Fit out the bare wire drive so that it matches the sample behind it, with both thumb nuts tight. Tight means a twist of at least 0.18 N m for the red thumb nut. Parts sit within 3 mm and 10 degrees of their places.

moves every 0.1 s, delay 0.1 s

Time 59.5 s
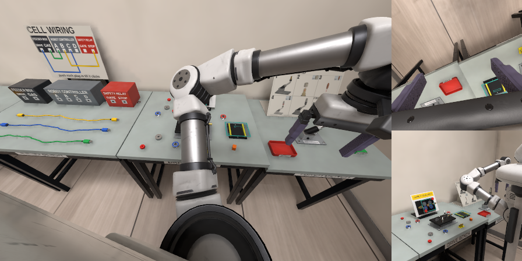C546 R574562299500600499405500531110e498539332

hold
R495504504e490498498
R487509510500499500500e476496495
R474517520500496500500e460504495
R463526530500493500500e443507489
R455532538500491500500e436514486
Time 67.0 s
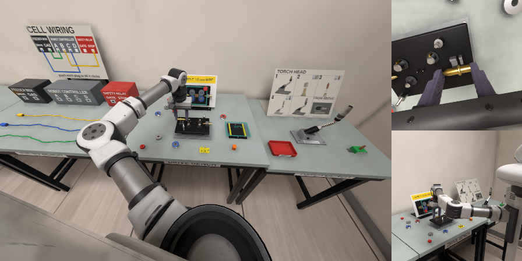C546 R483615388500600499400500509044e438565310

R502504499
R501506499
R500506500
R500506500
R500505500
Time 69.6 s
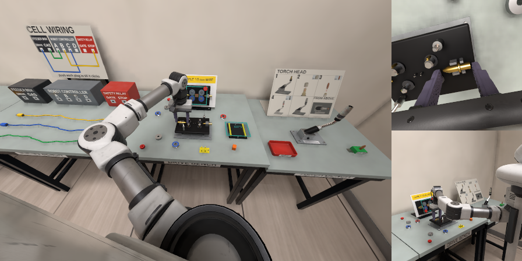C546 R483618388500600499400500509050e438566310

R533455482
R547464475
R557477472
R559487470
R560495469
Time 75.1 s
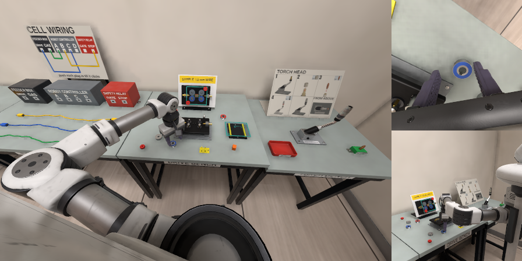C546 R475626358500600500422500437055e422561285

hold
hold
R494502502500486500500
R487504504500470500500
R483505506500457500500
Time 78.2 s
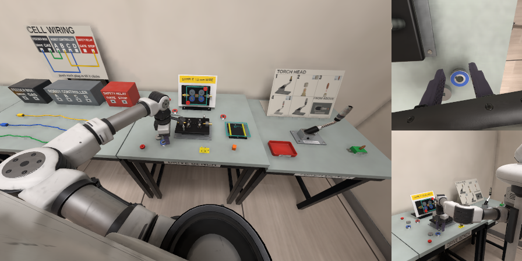C546 R465627362500600500509500400048e422559283

R500500500
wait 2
R492502499500516500500
R484503498500533500500
R481506498500542500500
R485507498500542500500
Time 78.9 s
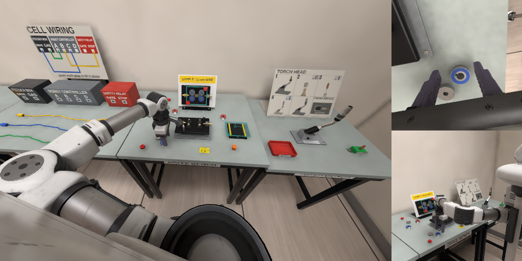C546 R462628362500600500487500401056e421560282

R491511499500534500500
R496512500500523500500
R500510501500512500500
R501506501500504500460
R500502500500500500460
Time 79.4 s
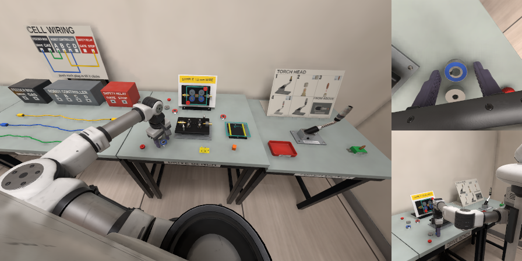C546 R458632361501600500440500420056e419564280

R500500500500499500460
hold
R500500500500500500460
R500500500500500500466
hold
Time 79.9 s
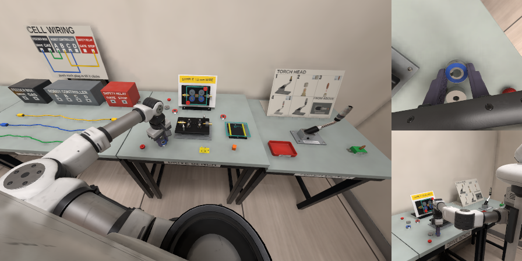C546 R458633361501600500440500420033e419564280

hold
R500490501500496500500
R500479501500490500500
R501469502500475500500
R503466501500460500500
R505466503500451500500
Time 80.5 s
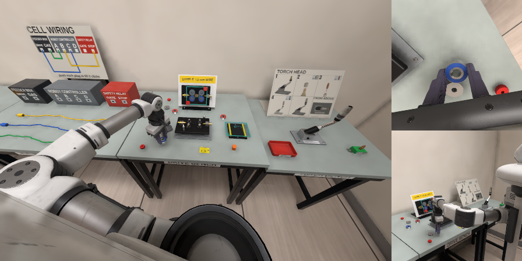C546 R459626362501600500454500411033e420560280

R507471504500449500500
R509475506500449500500
R511478507500449500500
R514481508500449500500
R516484508500449500500
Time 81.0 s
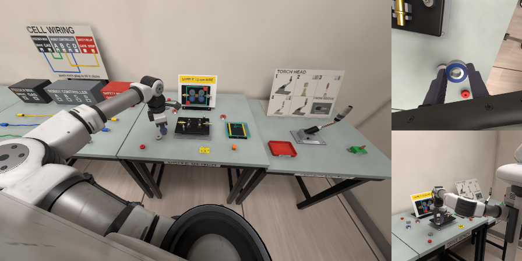C546 R462611364500600500540500408033e424549282

R517487510500449500500e508493513
R518489511500448500500e507500515
R519493513500448500500e509498517
R520495514500449500500e509502519
R521497513501449500500e509502518
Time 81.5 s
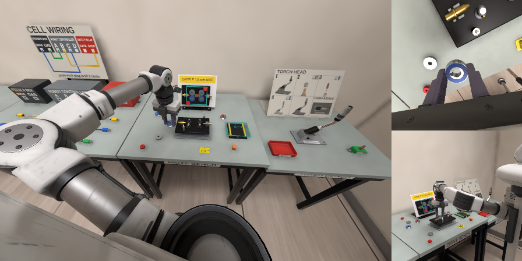C546 R471605369500600500597500475033e429544289

R521500513501449500500e511497517
R521501513500449500500e512499519
R522501514500449500500e511504519
R524503514500448500500e513501519
R524505513500449500500
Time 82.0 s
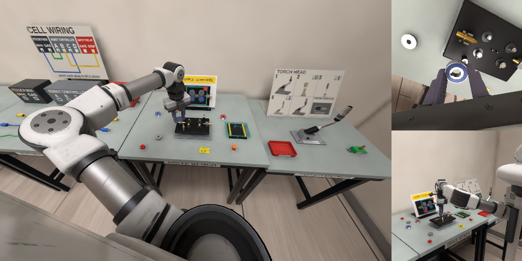C546 R482605375500600500580500560033e434545299

R523510512500453500500
R518516511500459500500
R509521507500470500500
R502522502501482500500
R499514499501492500500
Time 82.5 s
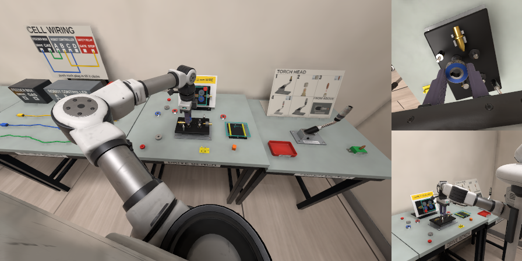C546 R492611381499600500516500599033e441543307

R499505499500497500500
hold
hold
R501501500500500500500
R501502500500499500500
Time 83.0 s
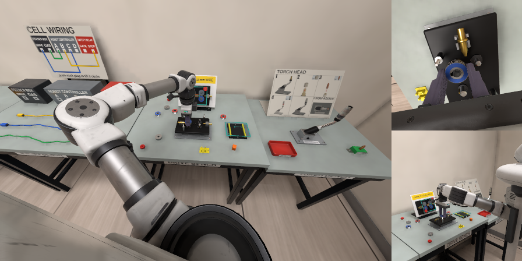C546 R492615381499600500509500600033e441545307

R501503500
R500502499
R500503499
R500504500
R500506500
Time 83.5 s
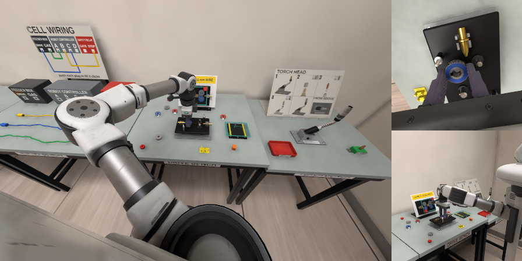C546 R492617380499600500508500600033e441545307

R500506500
R500507499
R500506500
R500506500
R500506500
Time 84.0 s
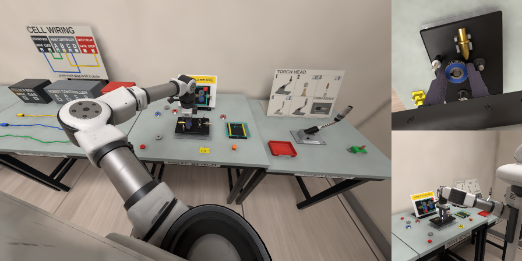C546 R492620380499600500508500600033e441546308

hold
hold
R500502500500500500514
R500502500500500500507
hold
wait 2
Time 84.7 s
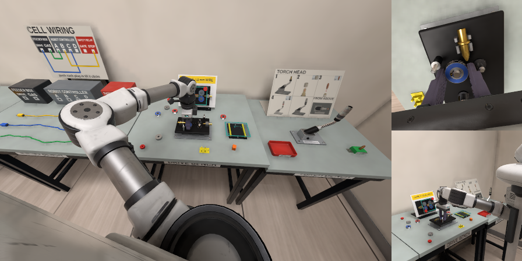C546 R492621381499600500508500600043e441547308

hold
hold
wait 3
R500493500
R500484500
R499475500
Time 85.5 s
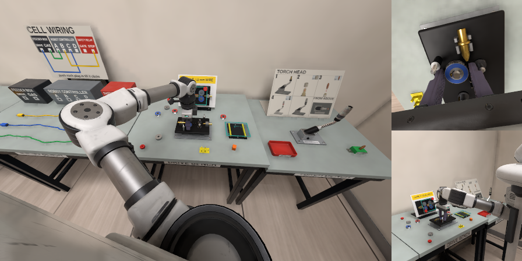C546 R492620380499600500508500600040e441547308

R499470500
R499473500e499498498
R500480500e496509500
R500490500
hold
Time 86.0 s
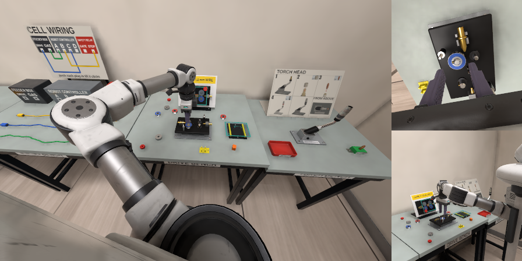C546 R492608381499600500508500600040e440545307

hold
hold
B501500501
B507500509
B518501523
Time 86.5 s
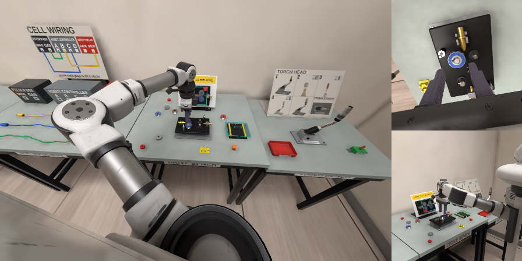C546 R492607381499600500508500600040e440545307

B532502540
R499502502 B544503554
B552504564
B556504569
B555505569
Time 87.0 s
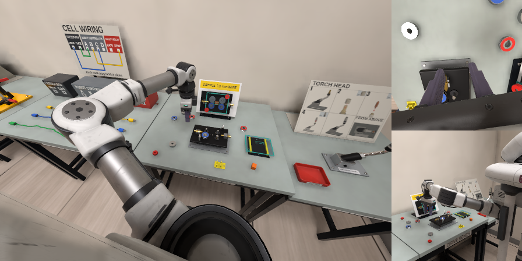C546 R492607381499600500508500600040e442545305

B551504564
B543503554
B531502540
B518501524
hold
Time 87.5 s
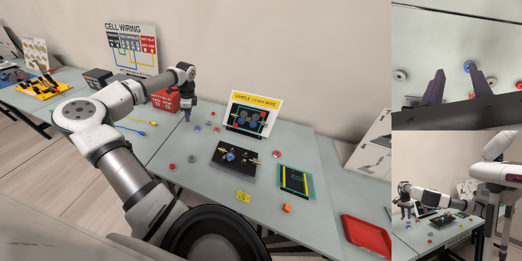C546 R492607380499600500508500600040e441545306

hold
hold
hold
hold
hold
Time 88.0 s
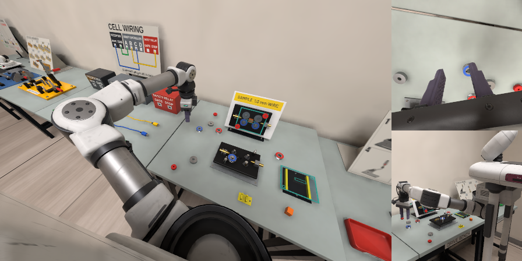C546 R492607381499600500508500600040e440545307

hold
R504506501500503500515
R510513503500508500500
R519523505500518500500
R525529507500527500500
R527534507500531500500
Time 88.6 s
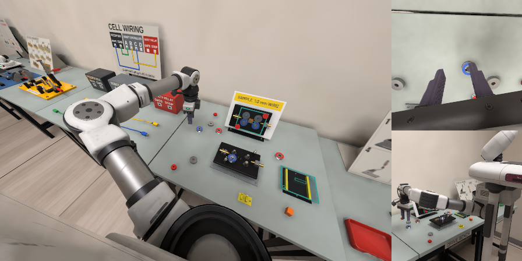C546 R497613382499600500525500597047e442548310

R524533507500529500500
R518526506500521500500
R512516505501513500500
R506507502
R503502501
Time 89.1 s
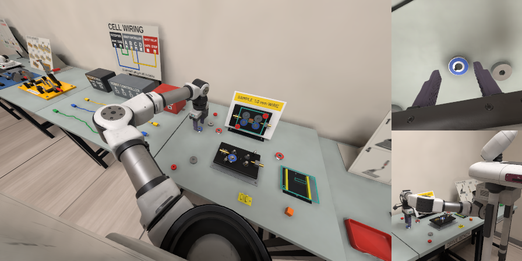C546 R507626385499600501559500581055e447557317

hold
R500500500
hold
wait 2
R500499500
hold
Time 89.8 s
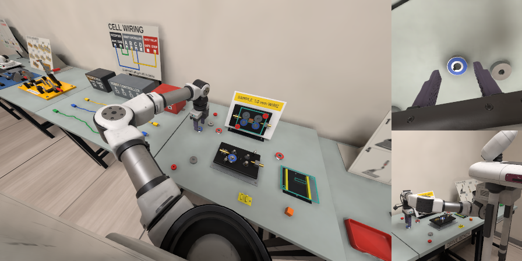C546 R507626385499600501559500581055e447557318

hold
hold
R500504498499517500500
R500507497499533500500
R500508497500542500500
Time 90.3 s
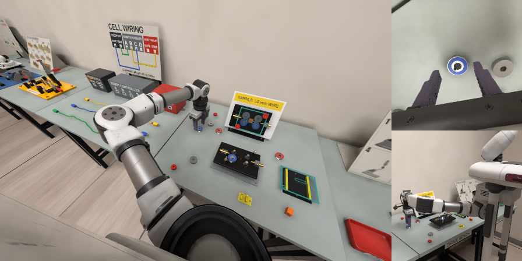C546 R507627384499600500570500571055e447557318

R500506498500543500500
R500505499500544500500
R501506500500542500500
R501508500500533500500
R501508500500521500500
